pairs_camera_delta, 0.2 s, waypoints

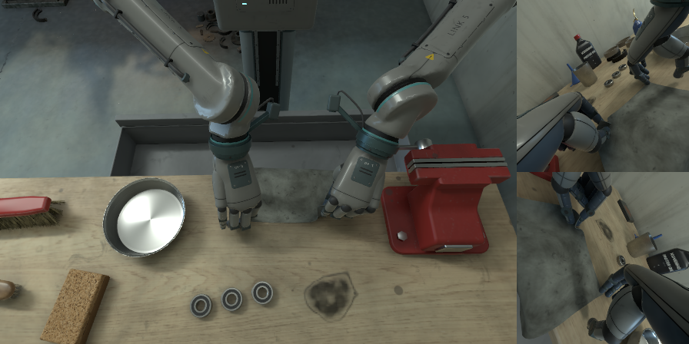R -40 60 548, -24 40 88, 36 88 -30, 47, tips 15 16 122, 21 77 123, 4 79 123, -12 80 120, -28 82 106. L 129 63 533, -16 49 86, 35 -78 52, 0, tips 17 -48 120, 16 -61 122, 7 -34 71, -8 -29 64, -17 -31 56. Camera 1438, -4 -43 -90

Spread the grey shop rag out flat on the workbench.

R: position x=+0 y=+26 z=-7 rotation rx=+0.1 ry=+1.2 rz=+2.4 grip=+4 thumb thumb_x=+0 thumb_y=+0 thumb_z=+0 index index_x=+0 index_y=+9 index_z=+0 middle middle_x=+0 middle_y=+0 middle_z=+0 ring ring_x=+0 ring_y=+0 ring_z=+0 little little_x=+0 little_y=+0 little_z=+0 | L: position x=+1 y=+25 z=-11 rotation rx=-0.2 ry=-0.2 rz=-0.4 thumb thumb_x=+2 thumb_y=-19 thumb_z=-11 index index_x=+4 index_y=+18 index_z=-6 middle middle_x=+0 middle_y=+1 middle_z=-2 ring ring_x=+0 ring_y=+0 ring_z=-1 little little_x=+1 little_y=+0 little_z=+1
